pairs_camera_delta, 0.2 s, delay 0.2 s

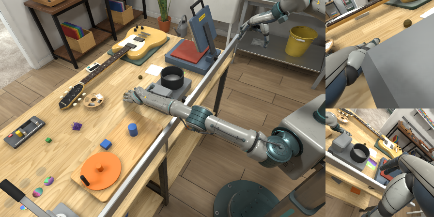R 379 -288 897, 4 66 75, -77 -46 44, 93, tips 15 -10 122, 24 103 119, 6 105 123, -8 32 79, -18 32 71. L -134 -42 1259, 25 42 87, 76 47 -45, 26, tips 56 -104 74, 27 -140 92, 5 -150 97, -17 -142 92, -40 -121 80. Camera 1782, -4 -66 -75

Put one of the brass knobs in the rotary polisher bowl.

R: position x=-1 y=+0 z=+0 rotation rx=+0.0 ry=+0.0 rz=+0.0 thumb thumb_x=+0 thumb_y=+0 thumb_z=+0 index index_x=+0 index_y=+0 index_z=+0 middle middle_x=+0 middle_y=+0 middle_z=+0 ring ring_x=+0 ring_y=+0 ring_z=+0 little little_x=+0 little_y=+0 little_z=+0 | L: position x=+1 y=+16 z=-14 rotation rx=-2.1 ry=-0.3 rz=-4.0 grip=-2 thumb thumb_x=+0 thumb_y=+0 thumb_z=+0 index index_x=+0 index_y=+1 index_z=+1 middle middle_x=-5 middle_y=+5 middle_z=+6 ring ring_x=+0 ring_y=+0 ring_z=+0 little little_x=+0 little_y=+0 little_z=+0
